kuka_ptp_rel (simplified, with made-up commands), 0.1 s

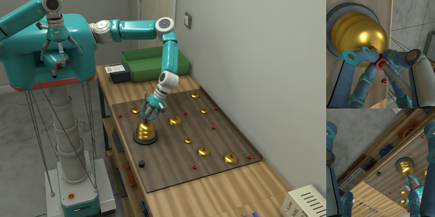R joints 113 16 -50 74 106 -115 0, 351 51 454, 0 0 -100, 0 100 0, 126, tips 0 -73 123, 72 0 123, 0 72 123, -72 0 123. L joints 76 83 -96 94 -47 55 -39, 439 372 133, 1 -50 -87, 71 -61 35, 12, tips 0 13 123, 12 0 122, 0 -12 122, -13 0 124. Torso joints 532. Base. Camera 1483 41 998, -75 30 -60, 34 94 3

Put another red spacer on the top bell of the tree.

L: PTP_REL {A1 -0.04, A2 -0.29, A3 -0.48, A4 -0.14, A5 0.19, A6 -0.48, A7 -0.32}
L: GRIP(0.4)
